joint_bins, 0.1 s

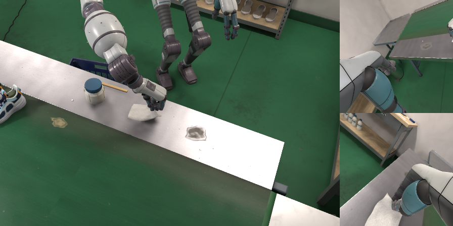R joints -39 121 61 68 137 -57 -63, 852 -488 858, 1 0 -100, 57 82 1, 0, tips 20 49 153, 26 66 155, 9 55 79. L joints 138 20 -81 111 68 -98 88, 674 -118 1052, 0 0 -100, -100 0 0, 119, tips 22 14 152, 30 -130 154, 6 -130 154. Torso joints 291. Camera 1679 -796 1997, -55 25 -80, 37 93 4

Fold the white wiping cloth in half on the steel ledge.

131 124 127 128 126 124 127 1 128 127 129 128 128 128 128 128 128 128 128 128 128 128 128 128 255 128 128 128 128 128 128 128 128 128 128
